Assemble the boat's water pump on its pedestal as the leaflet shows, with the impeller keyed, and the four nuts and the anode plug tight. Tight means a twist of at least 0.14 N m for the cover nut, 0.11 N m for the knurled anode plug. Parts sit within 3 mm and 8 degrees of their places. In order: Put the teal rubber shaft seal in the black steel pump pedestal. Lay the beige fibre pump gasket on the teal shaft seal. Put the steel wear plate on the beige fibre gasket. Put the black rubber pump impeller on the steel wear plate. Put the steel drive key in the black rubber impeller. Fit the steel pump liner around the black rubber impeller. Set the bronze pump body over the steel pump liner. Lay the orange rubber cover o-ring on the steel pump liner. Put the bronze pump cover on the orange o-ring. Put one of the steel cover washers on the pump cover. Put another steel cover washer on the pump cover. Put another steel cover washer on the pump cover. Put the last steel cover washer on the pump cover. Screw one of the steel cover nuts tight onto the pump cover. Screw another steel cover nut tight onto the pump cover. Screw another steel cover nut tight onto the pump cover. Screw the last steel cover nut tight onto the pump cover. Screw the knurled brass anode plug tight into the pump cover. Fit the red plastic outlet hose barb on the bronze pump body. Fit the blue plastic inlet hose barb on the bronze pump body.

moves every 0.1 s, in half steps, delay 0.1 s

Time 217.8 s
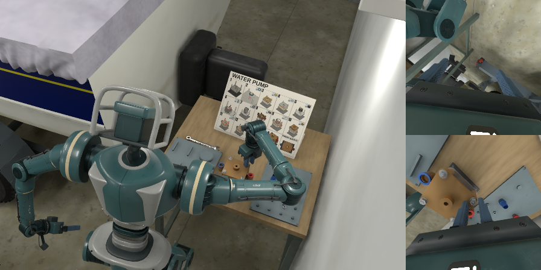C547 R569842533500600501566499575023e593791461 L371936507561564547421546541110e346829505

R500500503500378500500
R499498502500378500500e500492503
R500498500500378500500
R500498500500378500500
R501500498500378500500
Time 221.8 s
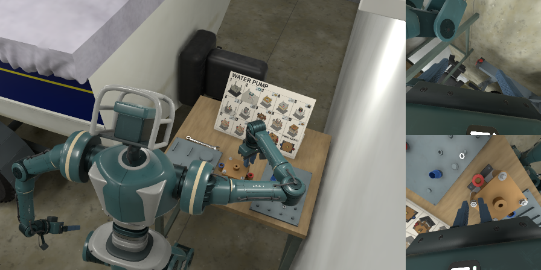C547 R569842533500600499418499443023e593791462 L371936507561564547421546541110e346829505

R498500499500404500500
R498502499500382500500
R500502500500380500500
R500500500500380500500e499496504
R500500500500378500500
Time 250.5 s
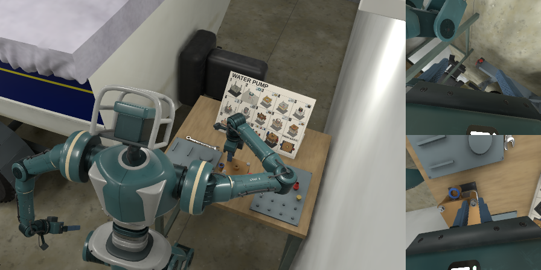C547 R550842541500600501516499599023e589796477 L371936507561564547421546541110e346829505

R500500500500378500500
R500500500500378500500
R500500500499378502500
R503500500499378502500
R502500501500378500500e502488501
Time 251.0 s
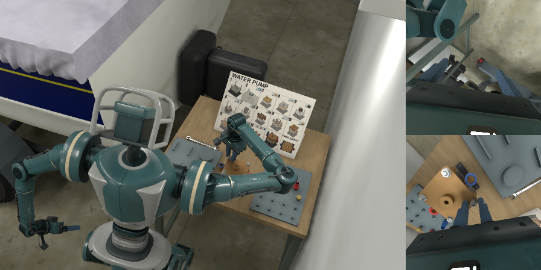C547 R550842541499600500418499557023e589796477 L371936507561564547421546541110e346829505

R500500500500394500485
R499500502500478500500
R500500500500568500500
R500500500500612500500
R500500500500622500500
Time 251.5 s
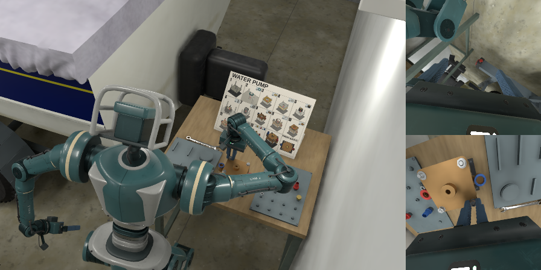C547 R550842541499600500419499559012e589795477 L371936507561564547421546541110e346829505

R500500500500624500500
R500500500500622500500
R500500500500620500500
R500500500498622499500
R499500502498622499500
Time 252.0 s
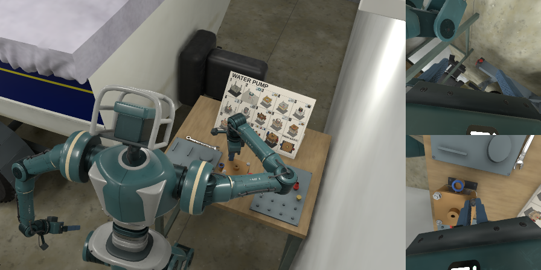C547 R550842541500600501519499598012e589797477 L371936507561564547421546541110e346829505

R499500502500622500500
R500500500500622500500e500498500
R500500500500622500500
R500500500501622498500
R500500500501622498500
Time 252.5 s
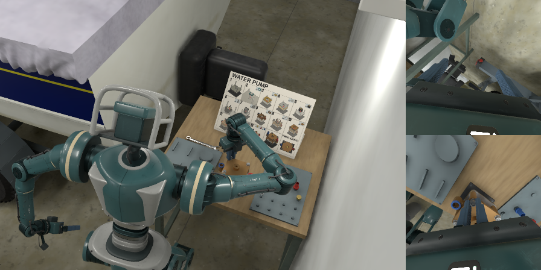C547 R550842541501600500597499526012e589798477 L371936507561564547421546541110e346829505

R499500502500622500500
R499500502500622500500
R499502502500622500500
R499502502500622500500
R499502502500622500500
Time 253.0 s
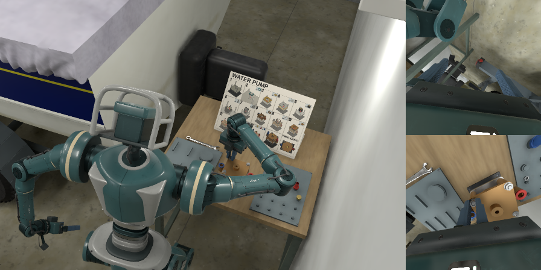C547 R550842541501600499566499425012e588800477 L371936507561564547421546541110e346829505

R499502502500622500500e499500502
R500500500500622500500
R500500500500622500500
R500500500500622500500
R500500500500614500515
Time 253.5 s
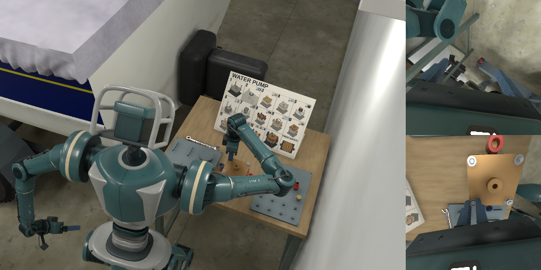C547 R550842540500600499460499408012e588801477 L371937507561564547421546540110e346829505

R500500500500572500511
R500500500500526500500
hold
R500500500500492500500
R500500500498450499500
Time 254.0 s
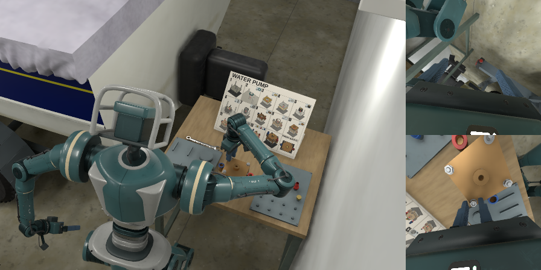C547 R550842541500600499435499424023e588801477 L371936507561564547421546541110e346829505

R500500500500406500500
R500500500500382500500
R501500498500378500500
R500500500500378500500
R502500501500378500500
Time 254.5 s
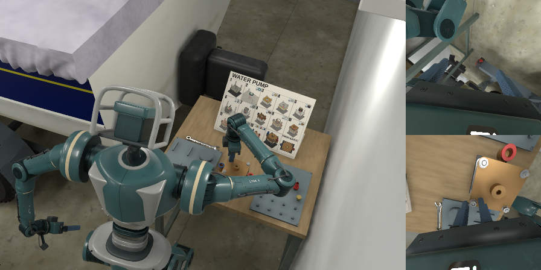C547 R550842541501600499529499404023e588800477 L371936507561564547421546541110e346829505

R502500501500378500500e503488500
R502500501500378500500
R500500500500378500500
R500500500500378500500
R500500500500378500500
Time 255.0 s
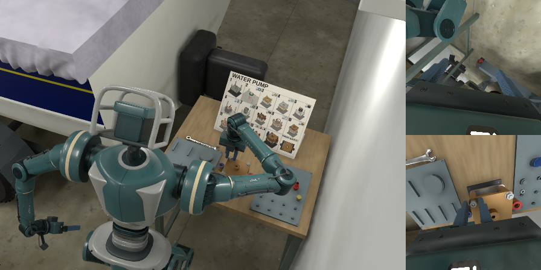C547 R550843541501600500599499484023e589798477 L371936507561564547421546541110e346829505

R500500500500378500500
R500500500500378500500
R500498500500378500500
R500500500499378502500
R498502499499378502500
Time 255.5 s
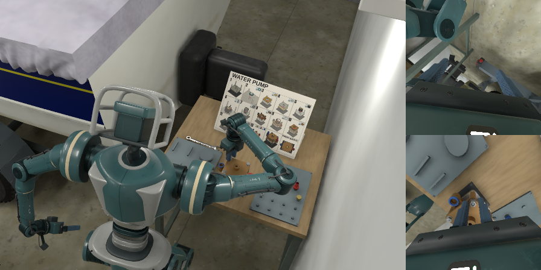C547 R550842541500600501557499582023e589797477 L371936507561564547421546541110e346829505

R498502499500380500500
R500500500500378500500
R502500501500378500500e503488500
R500500500500378500500
R500498500500378500500
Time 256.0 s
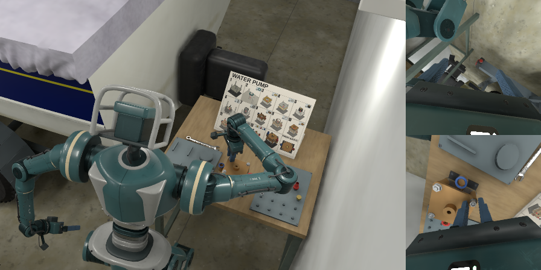C547 R550843541500600501451499587023e589795477 L371937507561564547421546540110e346829505

R500500500499378502500
R500500500500378500500
R499500502500386500500
R500500500500428500500
R500500500500474500500
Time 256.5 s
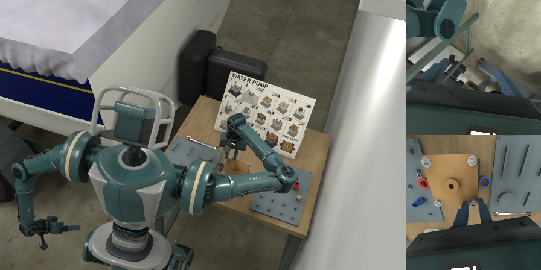C547 R550843541499600500400499508023e589795477 L371936507561564547421546541110e346829505

R500500500500496500500
hold
R500500500500508500485
R500500500500550500500
R500502500500596500500
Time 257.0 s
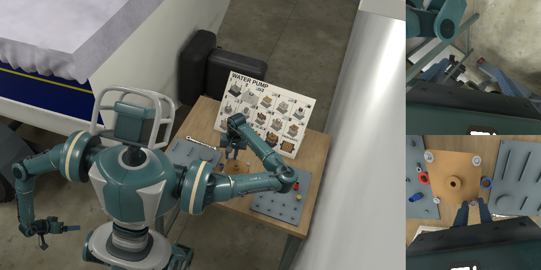C547 R550842541499600500402499521014e589795477 L371936507561564547421546541110e346829505

R500502500500618500500
R500502500500622500500
R500502500500620500500e500498500
R500502500500622500500
R500502500500622500500
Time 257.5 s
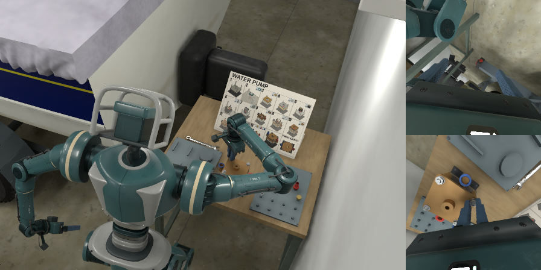C547 R550843541500600501474499597012e589796477 L371936507561564547421546541110e346829505

R500502500500622500490
R499502502500622500500
R499502502500622500500
R499502502500622500500
R499502502500622500500
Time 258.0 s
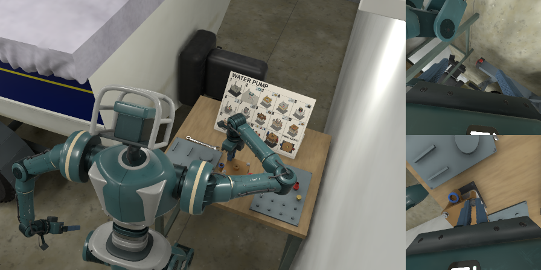C547 R550843541500600500576500565012e589798477 L371936507561564547421546541110e346829505

R499502502501622498500
R499502502501622498500e500500500
R500502503500622500500
R502502501500622500500
R502502501500620500500
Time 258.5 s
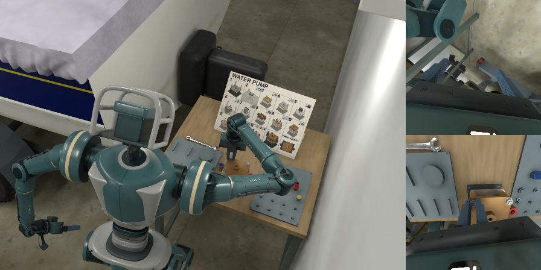C547 R550843541501600500592499460012e589799477 L371936507561564547421546541110e346829505

R502502501501622498500
R502502501501622498500
R503502503500622500500
R503502503500622500500
R503502503498622499500e500498503
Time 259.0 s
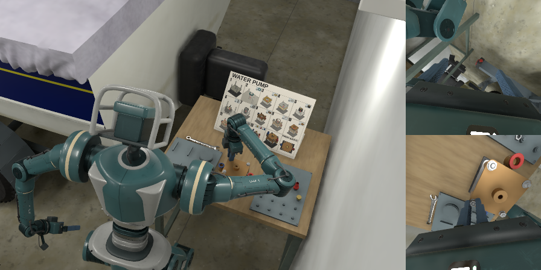C547 R550843541500600499504499400012e588801477 L371937507561564547421546541110e346829505

R503502500498622499500
R503502500500614500515
R503502500500574500511
hold
R500500500498504499500
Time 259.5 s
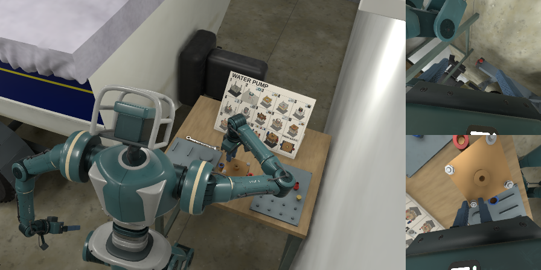C547 R550843540499600499433499426023e588801477 L371936507561564547421546541110e346829505

R500500500498492499500
R499500502500450500500
R497498500500404500500
R498498499500382500500
R500500500500378500500
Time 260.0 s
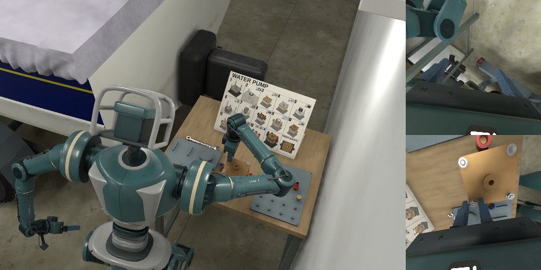C547 R550843541500600499484499401023e588800477 L371936507561564547421546541110e346829505

R501500498500378500500
R501500498500378500500
R500500500500378500500
R500500500500380500500
R500500500500378500500
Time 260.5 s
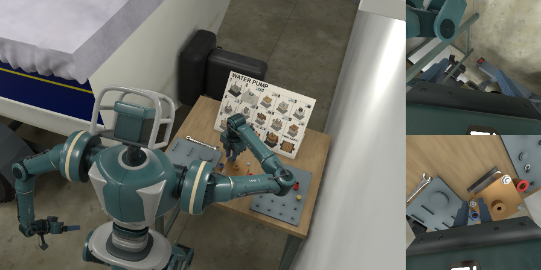C547 R550843541501600500582499443023e588799477 L371936507561564547421546541110e346829505

R500500500499378502500
R500500500499378502500
R500500500500380500500e503488500
R500500500502378501500
R500500500502378501500
